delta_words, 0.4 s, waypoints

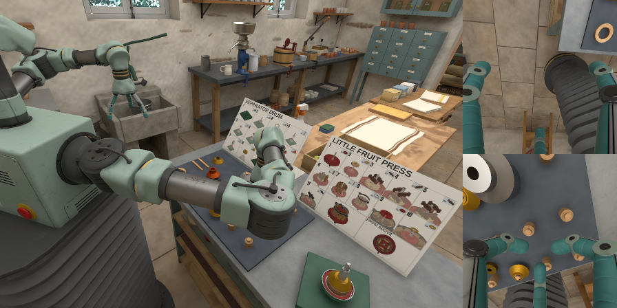R 127 578 598, 1 100 0, -24 0 -97, 34, tips 0 -25 133, 21 13 132, -21 13 133. L -432 424 950, 0 100 0, 96 0 -28, 142, tips 0 82 147, 71 -41 147, -71 -41 147. Base. Camera 1550, 2 55 83, 100 -4 0

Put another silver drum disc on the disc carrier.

R left 110 down 44 away 145 tipaway 1 cw 2 close 1t500500500i500500500m500500500 L right 0 B500500500
